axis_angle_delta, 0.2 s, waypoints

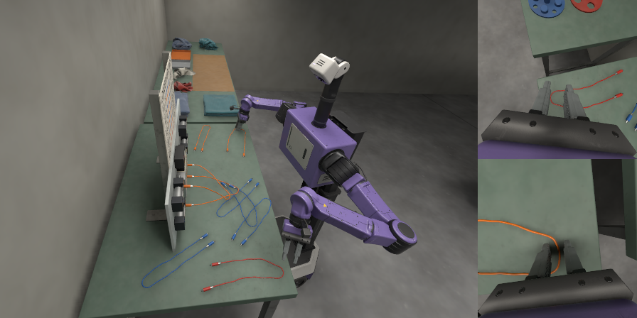R 209 -593 15, 24 -5 -97, -20 -98 0, 28. L 395 448 164, 30 44 -85, 82 -57 0, 28. Base. Camera 771 780 954, -31 -71 -64, -94 33 8

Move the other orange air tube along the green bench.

right position: 0.0 0.0 0.0
left position: 0.0 0.0 0.0
base: 0.0 0.0 0.0
